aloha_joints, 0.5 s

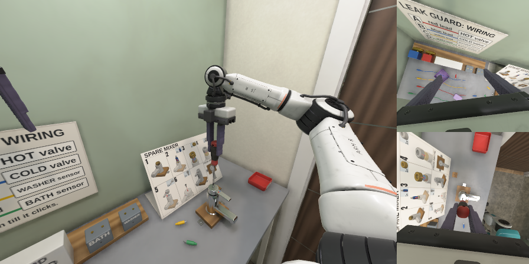R joints 143 66 -120 91 -71 110 114, 409 -432 321, 0 -4 -100, -100 3 0, 31. L joints 123 7 -79 47 97 -106 65, 567 63 459, 31 -8 -95, 33 -93 18, 128. Torso joints 392. Base. Camera 136 -66 553, 66 -67 -33, -71 -70 0
[2.153, 0.121, -1.387, 0.823, 1.689, -1.855, 1.133, 1.00, 2.495, 1.149, -2.089, 1.594, -1.247, 1.919, 1.998, 0.24, 0.392, 0.000, 0.000, 0.000]

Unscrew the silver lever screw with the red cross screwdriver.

[2.151, 0.122, -1.387, 0.825, 1.689, -1.853, 1.134, 1.00, 2.490, 1.148, -2.108, 1.596, -1.243, 1.907, 2.294, 0.00, 0.393, 0.000, 0.000, 0.000]
